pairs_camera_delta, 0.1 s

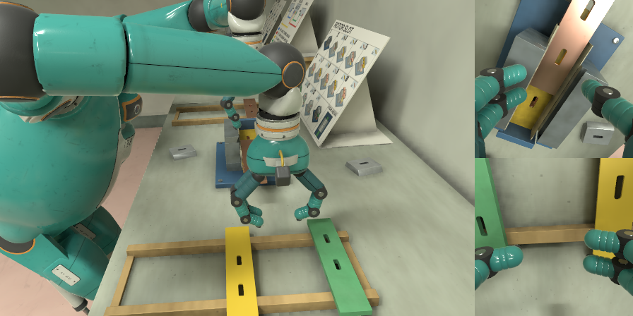R 64 98 591, 5 90 43, -100 6 -1, 48, tips 0 -34 130, 12 32 131, -12 32 131. L 29 -85 816, 5 90 43, -89 24 -40, 49, tips 0 33 146, 12 -32 146, -12 -33 147. Base. Camera 401, -5 -90 -43

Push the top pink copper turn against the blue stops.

R: position x=+0 y=-8 z=+18 grip=+1 thumb thumb_x=+0 thumb_y=+0 thumb_z=+0 index index_x=+0 index_y=+1 index_z=+0 middle middle_x=+0 middle_y=+0 middle_z=+0 | L: position x=+0 y=-9 z=+21 rotation rx=-0.4 ry=-7.7 rz=-3.7 grip=+1 thumb thumb_x=+0 thumb_y=+0 thumb_z=+0 index index_x=+0 index_y=+0 index_z=+0 middle middle_x=+0 middle_y=+0 middle_z=+0 | base forward=+0 left=+0 turn_left=+0.0
